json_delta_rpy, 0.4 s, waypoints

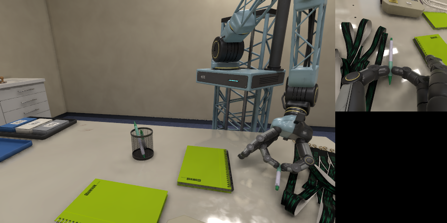R 366 485 32, 70 19 -69, 40 -91 15, 3, tips 0 -15 158, 30 98 175, 0 10 161, -30 108 169. Camera 900 702 361, -51 -81 -30, -84 54 -2

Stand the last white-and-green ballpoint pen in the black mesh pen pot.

{"arm": {"position": {"x": -8.5, "y": -3.2, "z": 32.4}, "rotation": {"roll": 0.1, "pitch": -0.1, "yaw": -0.4}, "grip": 0.00, "thumb": {"thumb_x": 0.0, "thumb_y": 2.0, "thumb_z": -1.0}, "index": {"index_x": 0.0, "index_y": 6.9, "index_z": -3.7}, "middle": {"middle_x": 0.0, "middle_y": -5.0, "middle_z": -2.0}, "ring": {"ring_x": 0.0, "ring_y": -2.5, "ring_z": 1.4}}}
